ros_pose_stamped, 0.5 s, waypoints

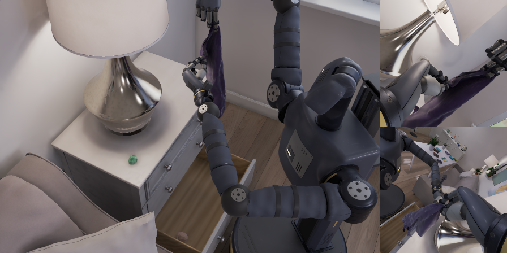R 292 -412 1220, 4 8 -100, 42 90 9, 0, tips 19 50 120, 28 57 126, 5 40 120, -10 42 56, -22 42 51. L 333 -390 1101, -63 -77 10, -77 63 -6, 0, tips 14 -39 125, 24 -48 125, 6 -49 126, -10 -43 56, -22 -41 51. Camera 692 661 2007, -19 -63 -75, -96 28 1
right_pose: {position: {x: 0.2916, y: -0.4119, z: 1.2201}, orientation: {x: 0.218, y: 0.975, z: 0.043, w: 0.009}}
right_gripper: {position: 0.0000}
right_thumb: {thumb_x: 0.0187, thumb_y: 0.0505, thumb_z: 0.1204}
right_index: {index_x: 0.0281, index_y: 0.0569, index_z: 0.1263}
right_middle: {middle_x: 0.0053, middle_y: 0.0403, middle_z: 0.1197}
right_ring: {ring_x: -0.0100, ring_y: 0.0425, ring_z: 0.0562}
right_little: {little_x: -0.0218, little_y: 0.0416, little_z: 0.0511}
left_pose: {position: {x: 0.3326, y: -0.3902, z: 1.1010}, orientation: {x: 0.265, y: -0.614, z: 0.337, w: 0.662}}
left_gripper: {position: 0.0000}
left_thumb: {thumb_x: 0.0143, thumb_y: -0.0392, thumb_z: 0.1245}
left_index: {index_x: 0.0239, index_y: -0.0476, index_z: 0.1249}
left_middle: {middle_x: 0.0063, middle_y: -0.0487, middle_z: 0.1261}
left_ring: {ring_x: -0.0099, ring_y: -0.0430, ring_z: 0.0558}
left_little: {little_x: -0.0217, little_y: -0.0414, little_z: 0.0508}

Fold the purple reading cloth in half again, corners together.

right_pose: {position: {x: 0.2914, y: -0.4118, z: 1.2201}, orientation: {x: 0.217, y: 0.975, z: 0.044, w: 0.013}}
right_thumb: {thumb_x: 0.0199, thumb_y: 0.0714, thumb_z: 0.1086}
right_index: {index_x: 0.0201, index_y: 0.0364, index_z: 0.1173}
right_middle: {middle_x: 0.0043, middle_y: 0.0357, middle_z: 0.1164}
right_ring: {ring_x: -0.0100, ring_y: 0.0425, ring_z: 0.0560}
right_little: {little_x: -0.0214, little_y: 0.0416, little_z: 0.0511}
left_pose: {position: {x: 0.3327, y: -0.3905, z: 1.0956}, orientation: {x: 0.267, y: -0.616, z: 0.338, w: 0.660}}
left_thumb: {thumb_x: 0.0158, thumb_y: -0.0409, thumb_z: 0.1209}
left_index: {index_x: 0.0238, index_y: -0.0572, index_z: 0.1249}
left_middle: {middle_x: 0.0063, middle_y: -0.0559, middle_z: 0.1231}
left_ring: {ring_x: -0.0099, ring_y: -0.0410, ring_z: 0.0598}
left_little: {little_x: -0.0206, little_y: -0.0399, little_z: 0.0548}
